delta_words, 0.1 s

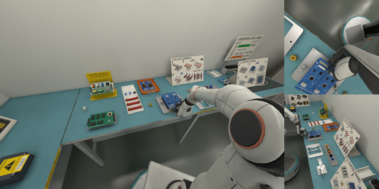R 298 613 532, -24 58 78, 16 82 -55, 0, tips 22 58 175, 34 76 177, 10 77 178, -14 61 79, -31 60 72. Base. Head 18 42. Camera 667, 0 67 74, 100 0 0

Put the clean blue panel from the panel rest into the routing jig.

R left 2 down 1 tipnear 1 ccw 1t503530487i496486494m497479487r500500500l501500500 B500500500
